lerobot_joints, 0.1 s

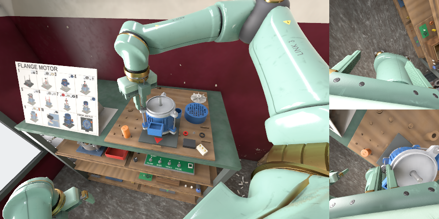R joints 131 37 -114 109 -101 90 -145, 486 -161 1039, 13 1 -99, 9 -100 0, 12. L joints 14 -2 -8 112 69 -159 78, 402 191 748, 0 0 -100, 0 -100 0, 110. Torso joints 283. Base. Head -34 43. Camera 158 -47 1324, 61 -41 -68, -56 -83 0
{"right_j1.pos": 131.4, "right_j2.pos": 37.1, "right_j3.pos": -114.1, "right_j4.pos": 109.4, "right_j5.pos": -100.7, "right_j6.pos": 89.7, "right_j7.pos": -145.3, "right_grip.pos": 11, "left_j1.pos": 14.2, "left_j2.pos": -1.8, "left_j3.pos": -8.1, "left_j4.pos": 112.1, "left_j5.pos": 68.8, "left_j6.pos": -159.4, "left_j7.pos": 77.7, "left_grip.pos": 100, "t1.pos": 282.8, "forward.pos": 0.0, "left.pos": 0.0, "turn_left.pos": 0.0, "pan.pos": -34.0, "tilt.pos": 42.5}

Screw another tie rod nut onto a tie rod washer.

{"right_j1.pos": 131.4, "right_j2.pos": 36.5, "right_j3.pos": -113.8, "right_j4.pos": 109.1, "right_j5.pos": -101.0, "right_j6.pos": 91.1, "right_j7.pos": -136.7, "right_grip.pos": 11, "left_j1.pos": 14.2, "left_j2.pos": -1.8, "left_j3.pos": -8.1, "left_j4.pos": 112.0, "left_j5.pos": 68.8, "left_j6.pos": -159.4, "left_j7.pos": 77.7, "left_grip.pos": 100, "t1.pos": 282.8, "forward.pos": -0.1, "left.pos": 0.1, "turn_left.pos": 0.0, "pan.pos": -34.0, "tilt.pos": 42.5}
